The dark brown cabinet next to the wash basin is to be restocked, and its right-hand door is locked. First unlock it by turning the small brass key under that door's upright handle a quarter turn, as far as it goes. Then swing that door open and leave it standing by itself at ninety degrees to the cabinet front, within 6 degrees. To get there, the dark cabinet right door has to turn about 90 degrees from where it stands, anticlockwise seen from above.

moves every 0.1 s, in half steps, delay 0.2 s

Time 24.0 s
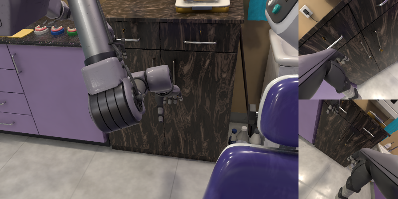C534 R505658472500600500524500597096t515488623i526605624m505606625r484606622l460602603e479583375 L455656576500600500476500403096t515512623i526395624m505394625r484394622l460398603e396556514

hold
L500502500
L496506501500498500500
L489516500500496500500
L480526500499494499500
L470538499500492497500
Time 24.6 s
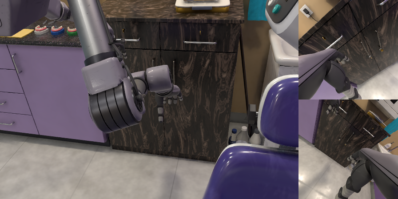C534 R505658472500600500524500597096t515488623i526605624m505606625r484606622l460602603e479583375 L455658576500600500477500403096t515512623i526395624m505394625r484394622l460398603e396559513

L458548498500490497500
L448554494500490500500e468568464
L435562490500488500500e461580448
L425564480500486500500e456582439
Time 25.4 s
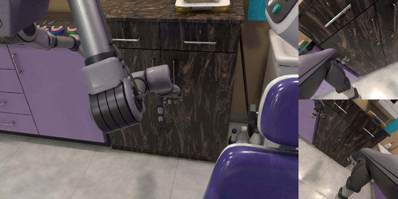C534 R505658472500600500524500597096t515488623i526605624m505606625r484606622l460602603e479583375 L428680570500600500494500400096t515512623i526395624m505394625r484394622l460398603e380587493

L387540439504490507500
L387530433503490508500
L394518431504494510500
L405506431504496510500
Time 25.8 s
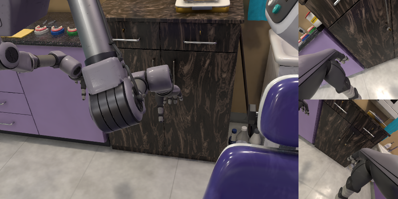C534 R505658472500600500524500597096t515488623i526605624m505606625r484606622l460602603e479583375 L404689557495600502501502400096t515512623i526395624m505394625r484394622l460398603e367599472

L415498432503498508500
L428492439503498508500
L440490447
L454488456503500506500
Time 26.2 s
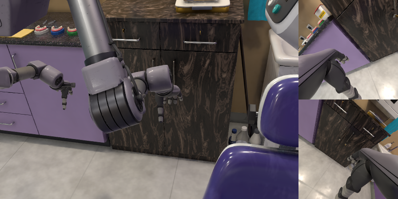C534 R505658472500600500524500597096t515488623i526605624m505606625r484606622l460602603e479583375 L385689543489599505503505400096t515512623i526395624m505394625r484394622l460398603e356603452

L463488464
L477490475501502504500
L487494488
hold
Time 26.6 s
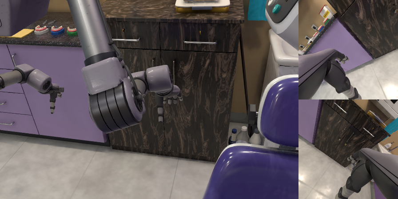C534 R505658472500600500524500597096t515488623i526605624m505606625r484606622l460602603e479583375 L377686535486599506502507400096t515512623i526395624m505394625r484394622l460398603e350603442

hold
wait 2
Rr501487501l501497502
Rr503461494l505476506
Rr505439468l512445493
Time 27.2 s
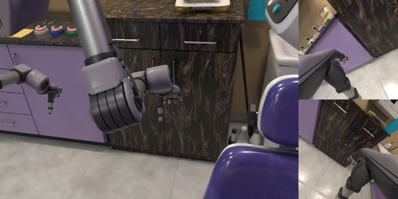C534 R505658472500600500524500597096t515488623i526605624m505606625r484604622l460602603e479583375 L376686535485599506502507400096t515512623i526395624m505394625r484394622l460398603e350602442

Rr504448450l512439465
Rr501473452l507461452
Rl502488465
Rr500501491l500500486
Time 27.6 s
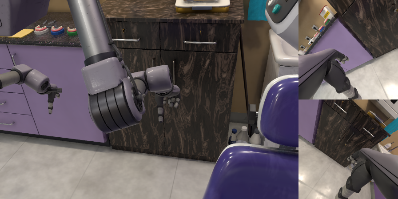C534 R505658472500600500524500597096t515488623i526605624m505606625r489541584l473540586e479583375 L377686535485599506502507400096t515512623i526395624m505394625r484394622l460398603e350602442

Rt500501500i500499500m500499500r500500497l500501495
R499500510506500500500
R499500524513498498500t500512503i500494502m500493501r500500498l500501497
R498498534517498497500t500504501i500497501m500498500r500500499l500500499
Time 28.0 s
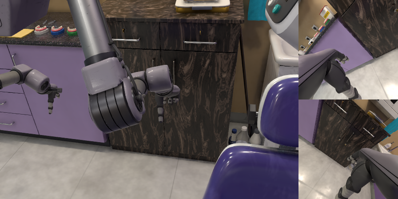C534 R505658473500600501524499597096t515489623i526604625m505606625r489540567l473537560e479583375 L377686535485599506502507400096t515512623i526395624m505394625r484394622l460398603e350602442

R498494540520498497500t500503501i500496501m500496500
R497492544523498497500t500502500i500499500m500500499
R498488545525498497500t500515502i500496501m500493500r500500499l500501499
R498486548528498497500t500501500i501505499m500499500r500500501l500500501
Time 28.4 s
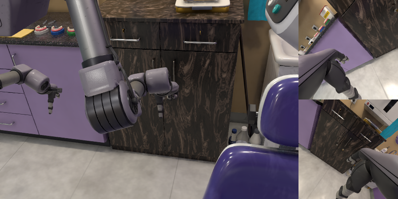C534 R505657481502599515523485596090t515494625i525597627m505601625r489540566l473537559e475586378 L377686535485599506502507400096t515512623i526395624m505394625r484394622l460398603e350602442

R498486548530498495500t500500499i500503498m500496500l500500501
R497482552531498494500t500497498i500500498m500496500r500500501l500500501
R494480552531500494500t500502500i500502499m500497500
R494476552532500492500t500499500i501507498m500499500
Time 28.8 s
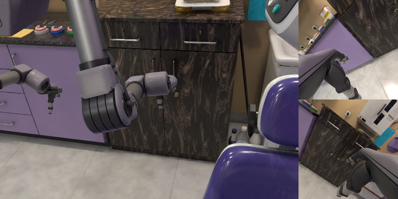C534 R504653492505593536520464591083t515499625i525597627m505597625r489540566l473537560e472590382 L377686535485599506502507400096t515512623i526395624m505394625r484394622l460398603e350602442

R493472551534500491500t500502500i500505499m500498500
R493470551535500489500t500503500i500497500m500495500
R494470550535502489500t500503500i499491500
R494468547537504491500t500503500i499490500m500495500
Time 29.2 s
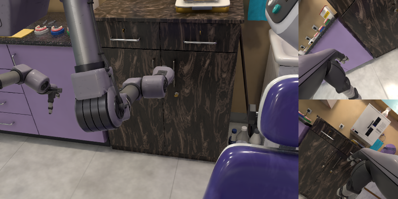C534 R503647504511582557517442580081t515501625i525600626m505594625r489540566l473538560e466594388 L377686535485599506502507400096t515512623i526395624m505394625r484394622l460398603e350602442

R492466543534504491500t500503500i499490500m500495500
R491464538534504491500i500496500m500495500
R489462534532504489500t500503500i500497500m500496500
R486460531535506489500t500503500i500497500m500496500
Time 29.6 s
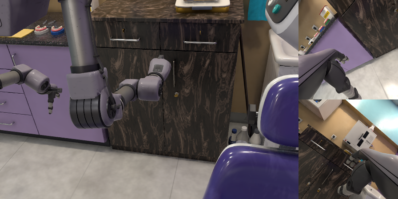C534 R502639514518564575514423562069t515504625i524588626m505587625r489540566l473538560e461597395 L376686535485599506502507400096t515512623i526395624m505394625r484394622l460398603e350602442

R486460529532506489500t500504500m500496500
R485462524532506489500i500497500m500496500
R486462523532508489500t500504500i500497500m500496500
R486464517531508491500i500497500m500496500
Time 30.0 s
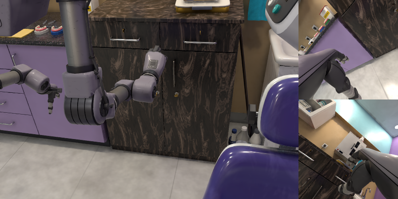C534 R499630521526542587510409541061t515508625i524585626m505582625r489540566l473538560e455600402 L376686535485599506502507400096t515512623i526395624m505394625r484394622l460398603e350602442

R486466514528508491500t500504500i500496500m500496500
R486468512525508491500t500504500i500496500m500496500
R486466509524508492500t500504500i500496500m500496500
R485468507523508494500t500504500i500495500m500496500
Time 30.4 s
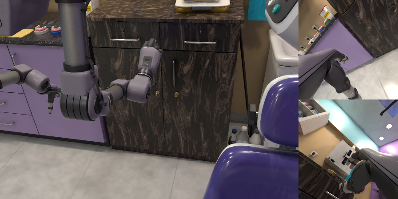C534 R496622524534521592505402521053t515512625i524581626m505578625r489540566l473538560e451601409 L377686535485599506502507400096t515512623i526395624m505394625r484394622l460398603e350602442

R486470506523508494500t500505500i499495500m500497500
R487476504520506494500i499494500m500496500
R489478503517506494500t500504500i499494500
R492488503511504497500t500505500
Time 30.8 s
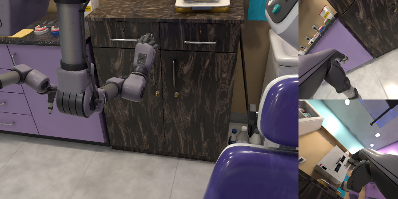C534 R494615525539505592501400505042t515517625i523575626m505573625r489540566l473538560e447602414 L376686535485599506502507400096t515512623i526395624m505394625r484394622l460398603e350602442

Rt500506499i500496499m500497499
Rt500503500i500500499m500501500
Rm500501500
Rm500501500
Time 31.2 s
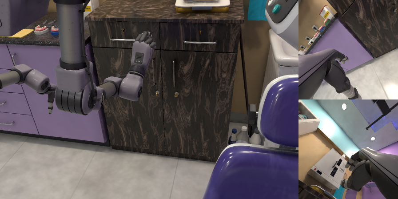C534 R493613526541500591500400500033t516522624i523570625m505571625r489540566l473538560e446602417 L377686535485599506502507400096t515512623i526395624m505394625r484394622l460398603e350602442

B503497502
B511489507
B522480513
R507496504 B532471519
B540464524
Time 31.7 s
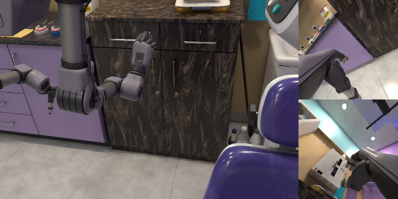C534 R494613528540500592500400500035t515522625i523572625m505571625r489540566l473538560e451602420 L378686536485599506503507400096t515512623i526395624m505394625r484394622l460398603e354602444

B544460526
B547458528
B546459527
B542462525
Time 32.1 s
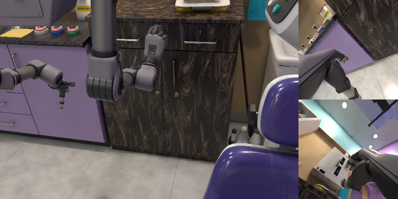C534 R506613548533500594500400500035t515522625i523572625m505571625r489540566l473538560e472602438 L390686548485599505510507401096t515512623i526395624m505394625r484394622l460398603e373602454

B536468522
B528474518
B518483511
B508492505
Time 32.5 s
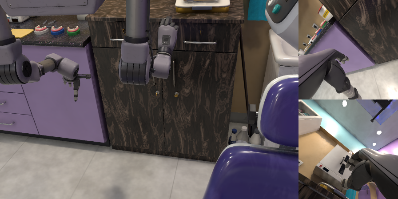C534 R517613569527500596500400500035t515522625i523572625m505571625r489540566l473538560e489602455 L401686560485599504518507402096t515512623i526395624m505394625r484394622l460398603e389602464

hold
hold
hold
hold
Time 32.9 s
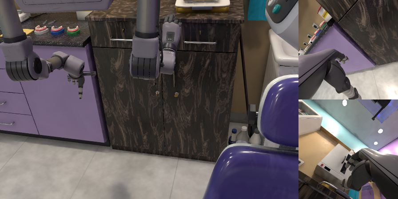C534 R518613573525500597500400500035t515522625i523572625m505571625r489540566l473538560e491602457 L402686562484599504519507402096t515512623i526395624m505394625r484394622l460398603e391602466

hold
hold
hold
R500504500 L500504500
R500510500e500510500 L500510500e500510500
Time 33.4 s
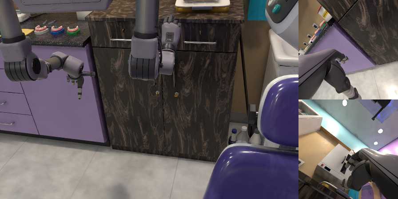C534 R518613572525500597500400500035t515522625i523572625m505571625r489540566l473538560e491602457 L402686562484599504519507402096t515512623i526395624m505394625r484394622l460398603e391602466

R500518500e500520500 L500518500e500520500
R500526500e499530498 L500526500e499530498
R500534500e499536498 L500534500e499536498
R500542500e500542500 L500542500e500542500
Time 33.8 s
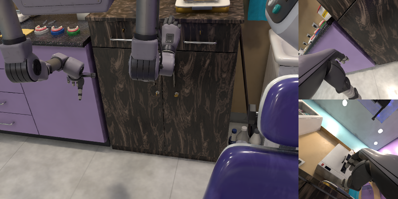C534 R518616573525500597500400500035t515522625i523572625m505571625r489540566l473538560e491605457 L402689562484599504519507402096t515512623i526395624m505394625r484394622l460398603e391606466

R500548500e501544502 L500548500e501544502
R500552500e501544504 L500554500e501544504
R500550500e501544504 L500550500e500544503
R500548500e501544502 L500546500e501544502
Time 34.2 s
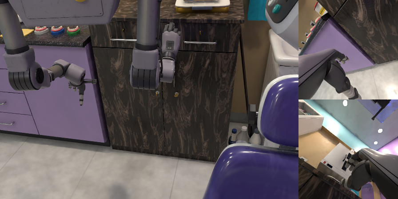C534 R518625573525500597500400500035t515522625i523572625m505571625r489540566l473538560e491615458 L402698562484599504519507402096t515512623i526395624m505394625r484394622l460398603e392615466

R500544500e500542500 L500542500e500542500
R500544500e500542500 L500544500e500542500
R500540500e499542498 L500540500e500542500
R500540500e499542498 L500540500e500542500
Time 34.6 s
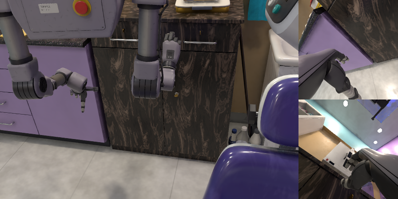C534 R518635573525500597500400500035t515522625i523572625m505571625r489540566l473538560e491624458 L402708562484599504519507402096t515512623i526395624m505394625r484394622l460398603e392624467

R500540500e499542498 L500540500e500542500
R500544500e500542500 L500544500e500544500
R500542500e500544500 L500542500e500544500
R500544500e500544500 L500544500e500542500
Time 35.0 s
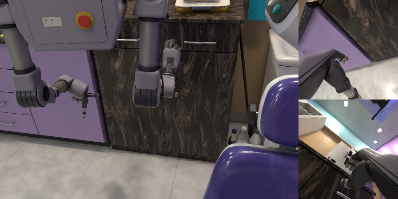C534 R518644573525500597500400500035t515522625i523572625m505571625r489540566l473538560e491633458 L402717562484599504519507402096t515512623i526395624m505394625r484394622l460398603e392633467

R500544500e500544500 L500544500e500544500
R500544500e500542500 L500544500e500544500
R500542500e500542500 L500540500e500542500
R500542500e500542500 L500540500e500542500
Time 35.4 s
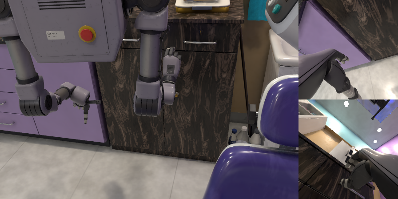C534 R518653573525500597500400500035t515522625i523572625m505571625r489540566l473538560e491642458 L402726562484599504519507402096t515512623i526395624m505394625r484394622l460398603e392642467

R500540500e500542500 L500542500e500542500
R500542500e499544498 L500544500e500544500
R500542500e500544500 L500542500e500544500
R500544500e500542500 L500542500e500542500
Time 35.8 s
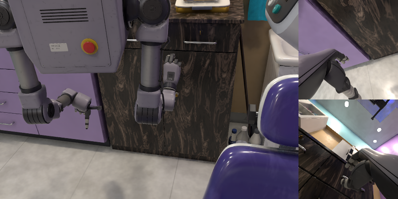C534 R518662573525500597500400500035t515522625i523572625m505571625r489540566l473538560e491651458 L402735562484599504519507402096t515512623i526395624m505394625r484394622l460398603e392651467

R500542500e500542500 L500540500e500542500
R500544500e500542500 L500544500e500542500
R500542500e500542500 L500542500e500542500
R500542500e499542498 L500542500e500544500
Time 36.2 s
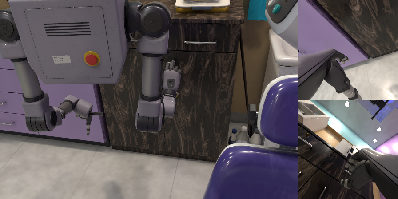C534 R519671573525500597500400500035t515522625i523572625m505571625r489540566l473538560e491660458 L402744562484599504519507402096t515512623i526395624m505394625r484394622l460398603e392660467

R500540500e499542498 L500540500e500542500
R500544500e500542500 L500544500e500542500
R500542500e500542500 L500544500e500542500
R500542500e500542500 L500542500e500542500
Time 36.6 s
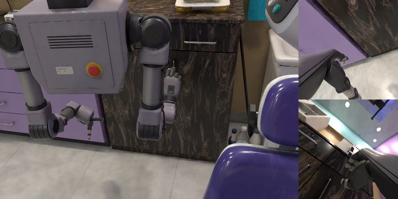C534 R518680573525500597500400500035t515522625i523572625m505571625r489540566l473538560e491669458 L402753562484599504519507402096t515512623i526395624m505394625r484394622l460398603e392669467

R500540500e499542498 L500540500e500542500
R500536500e499542496 L500536500e500542497
R500530500e498542494 L500530500e500542493
R500520500e499530496 L500520500e499530496
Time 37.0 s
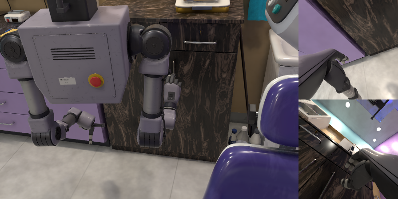C534 R519689573525500597500400500035t515522625i523572625m505571625r489540566l473538560e491678458 L402762562484599504519507402096t515512623i526395624m505394625r484394622l460398603e391678466

R500512500e499516498 L500514500e500516497
R500506500 L500506500
hold
hold
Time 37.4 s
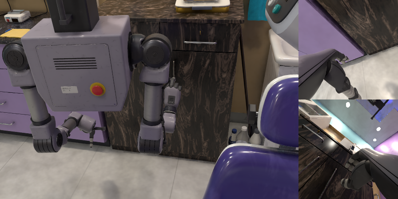C534 R519692572525500597500400500035t515522625i523572625m505571625r489540566l473538560e491682457 L402766562485599504519507402096t515512623i526395624m505394625r484394622l460398603e391682466

hold
hold
R500502500 L500502500
R500508500e500508500 L500508500e500508500
R500520500e500520500 L500520500e500520500
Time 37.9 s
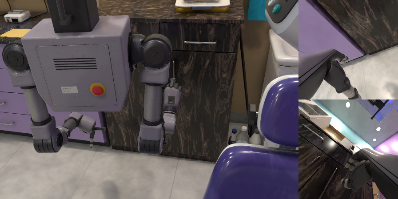C534 R519693572525500597500400500035t515522625i523572625m505571625r489540566l473538560e491682457 L402766562484599504519507402096t515512623i526395624m505394625r484394622l460398603e391682466

R500532500e500532500 L500534500e500532500
R500544500e500540503 L500544500e500540503
R500554500e502544506 L500554500e501544504
R500554500e501544504 L500552500e501544504
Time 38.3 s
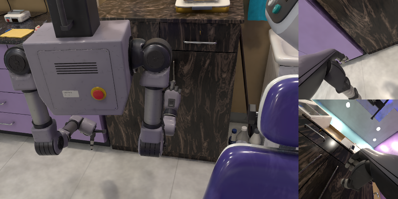C534 R518699573525500597500400500035t515522625i523572625m505571625r489540566l473538560e491688457 L402772562484599504519507402096t515512623i526395624m505394625r484394622l460398603e391688466

R500546500e501544502 L500546500e501544502
R500542500e500542500 L500542500e500542500
R500542500e500542500 L500542500e500542500
R500544500e500542500 L500544500e500542500
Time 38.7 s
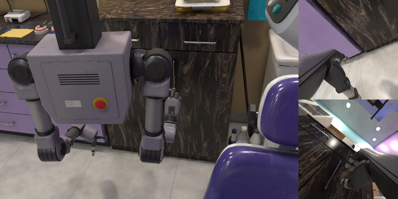C534 R519709573525500597500400500035t515522625i523572625m505571625r489540566l473538560e491697458 L402783562484599504519507402096t515512623i526395624m505394625r484394622l460398603e392698467

R500542500e500542500 L500542500e500542500
R500542500e500542500 L500540500e500542500
R500540500e499542498 L500540500e500542500
R500542500e499542498 L500542500e500542500
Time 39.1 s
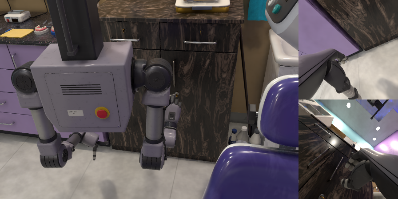C534 R519719573525500597500400500035t515522625i523572625m505571625r489540566l473538560e491706458 L402792562484599504519507402096t515512623i526395624m505394625r484394622l460398603e392707467

R500540500e499540498 L500540500e500542500
R500542500e500542500 L500540500e500542500
R500540500e499542498 L500540500e499542498
R500532500e498542494 L500532500e499542496
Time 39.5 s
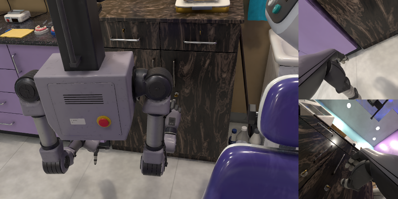C534 R519727573525500597500400500035t515522625i523572625m505571625r489540566l473538560e491715458 L402800562484599504519507402096t515512623i526395624m505394625r484394622l460398603e392715467

R500518500e498530494 L500518500e500530493
hold
hold
hold
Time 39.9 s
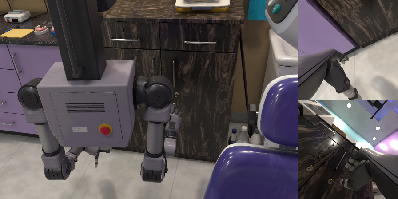C534 R519732572525500597500400500035t515522625i523572625m505571625r489540566l473538560e491721457 L402805562485599504519507402096t515512623i526395624m505394625r484394622l460398603e391722466

hold
hold
R502502509t500502499i500499500m500498500
R505502521t500506499
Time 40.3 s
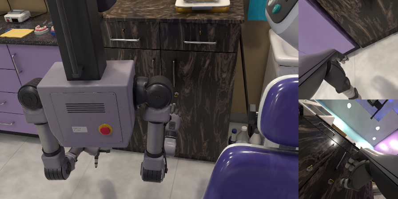C534 R519732573525500597500400500035t515522625i523572625m505571625r489540566l473538560e491721457 L402805562484599504519507402096t515512623i526395624m505394625r484394622l460398603e391722466

R507500530t501519495i499493499m500493498r500500498l500500498
R509498536t499502500i500499500m500498500r500500499l500499500
R509498538t499500501i500497501m500497501r500500501l500500501
R508498541t500496502i500501501m500501501r500500501l500500501
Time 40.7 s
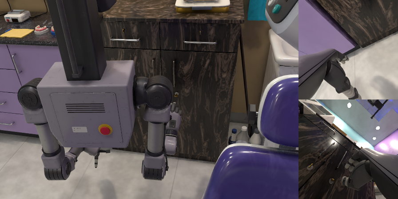C534 R520732578525500597500400500018t516534622i522567624m505566624r489540565l473538559e492722462 L402805562484599504519507402096t515512623i526395624m505394625r484394622l460398603e391722466

R506500542t501512497i499494499m500494498r500500498l500501498
R508500544t500499500i500499500m500499500r500501500l500500499
R509500546t500504499i500497499m500498499r500501500
R510500547t499492502i500501501m500502502r500500502l500500501
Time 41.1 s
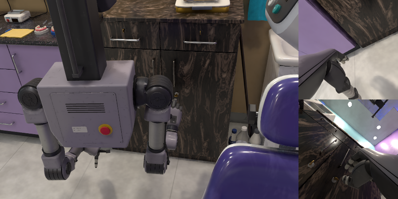C534 R521732587525500597500400500013t516536622i522565625m505563624r489540565l473538558e494722471 L402805562484599504519507402096t515512623i526395624m505394625r484394622l460398603e391722466

R509500546m500501501
R509500543
R509500538
R508500534
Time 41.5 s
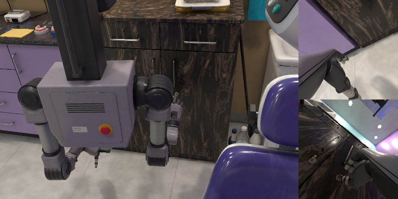C534 R523731597525499597500400499022t515529624i522566626m505565625r489540566l473538559e496721481 L402805562484599504519507402096t515512623i526395624m505394625r484394622l460398603e391722466

R506500528
R505500524
R503500515
hold
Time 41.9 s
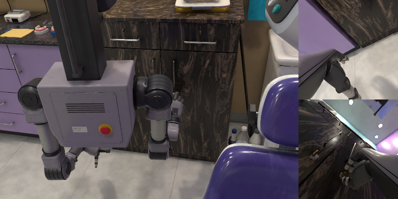C534 R525731603525500597500400500022t515528624i522566626m505565625r489540566l473538559e498720488 L402805562484599504519507402096t515512623i526395624m505394625r484394622l460398603e391722466

hold
hold
R500500500500498500500
Rt500502500i500497500m500498500
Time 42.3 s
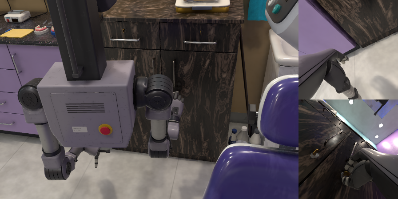C534 R525731604525500597500400500022t515528624i522566626m505565625r489540566l473538559e498720488 L402805562484599504519507402096t515512623i526395624m505394625r484394622l460398603e391722466

Rt501503499i500498499
R498500501t501512497i499494498m500494498r500500498l500500499
Rt500503500i500497500m500497500r500500499l500500501
Rt500501501i500497501m500495500
